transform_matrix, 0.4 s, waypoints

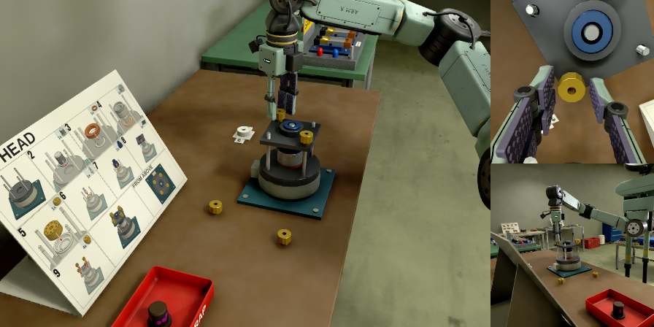R 684 -185 183, 0 0 -100, 45 90 0, 36. Base. Camera 451 714 643, 28 -79 -55, -95 -32 -1
matrix: -0.895 0.446 0.000 0.684 0.446 0.895 0.003 -0.185 0.001 0.003 -1.000 0.183; gripper: 0.036
base: 0.000 0.000 0.000

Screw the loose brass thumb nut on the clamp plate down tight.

matrix: -0.912 -0.411 -0.003 0.683 -0.411 0.912 0.002 -0.185 0.001 0.003 -1.000 0.183
